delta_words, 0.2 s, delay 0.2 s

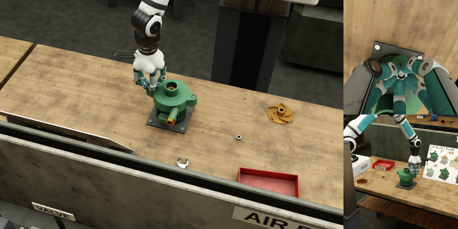R -67 954 944, 0 100 0, 82 0 57, 11, tips 0 -14 146, 14 -5 147, 5 13 147, -10 9 146, -12 -6 146. Base. Camera 1090, 1 76 65, 100 -1 0

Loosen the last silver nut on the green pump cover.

R down 2 away 1 cw 3 open 2t500499500i501500500m501500500r499500500l499500500 B500500500
